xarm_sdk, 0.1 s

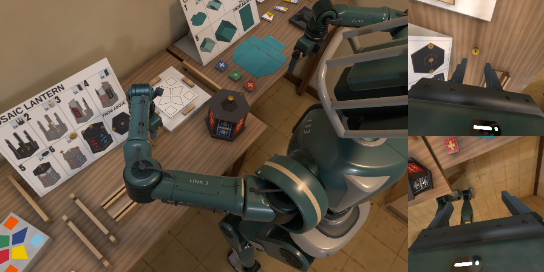R 342 -293 233, 0 0 -100, 0 -100 0, 110. L 532 262 101, 0 0 -100, -100 -9 0, 40. Base. Camera 18 544 1039, 34 -38 -86, -67 -74 6
right.set_servo_cartesian([342.3, -292.6, 232.7, -180.0, 0.0, 0.0])
right.set_gripper_position(850)
left.set_servo_cartesian([531.9, 262.1, 100.9, 179.8, -0.1, -85.0])
left.set_gripper_position(310)
base.move(0.0, 0.0, 0.0)

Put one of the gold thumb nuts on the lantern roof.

right.set_servo_cartesian([342.5, -292.6, 233.0, -180.0, 0.0, 0.0])
left.set_servo_cartesian([533.5, 261.0, 61.8, 180.0, -0.2, -85.0])
base.move(-0.1, 0.0, 0.0)
